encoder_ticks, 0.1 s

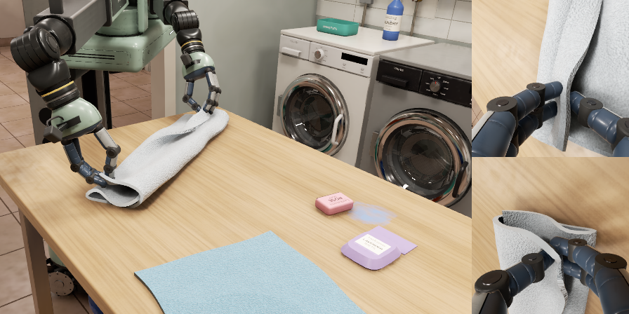R joints 84 87 257 26 -83 98, 230 -849 48, 44 -2 -90, -89 7 -44, 0, tips 0 -3 145, 12 8 148, -12 17 144. L joints -65 83 123 -7 -44 53, 366 -448 54, 35 -53 -77, -88 11 -47, 4, tips 0 25 145, 12 5 145, -12 3 146. Torso joints 627. Camera 508 -1603 452, -5 91 -42, 100 8 5
3001,3035,257,2344,1106,3166,0,0,-3,145,12,8,148,-12,17,144,1314,2994,123,1972,1548,2655,4,0,25,145,12,5,145,-12,3,146,627

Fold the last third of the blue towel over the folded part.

3001,3034,257,2343,1106,3166,0,0,10,136,12,-7,140,-12,13,143,1314,2993,121,1971,1554,2656,0,0,20,143,12,2,144,-12,2,144,627
